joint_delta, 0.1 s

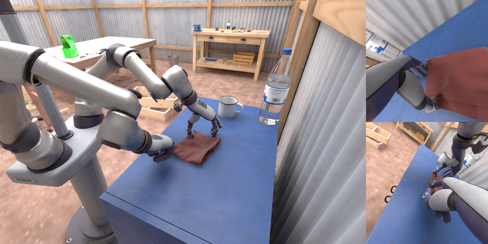R joints 1 27 95 23 39 -77, 520 -220 7, 3 3 -100, 55 84 4, 0, tips 36 86 104, 29 124 133, 6 27 83, -11 25 77. L joints -34 61 63 -50 53 60, 655 -54 21, -9 9 -99, -99 -6 9, 80, tips 17 -4 137, 27 -100 138, 5 -100 138, -16 -100 134. Camera 658 -655 463, -11 83 -54, 99 12 -2

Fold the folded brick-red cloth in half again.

R497502502488497509500t500500500i500496502m500500500r500500500 L499500506493503516501t500502500i500501501m500498500r500498500
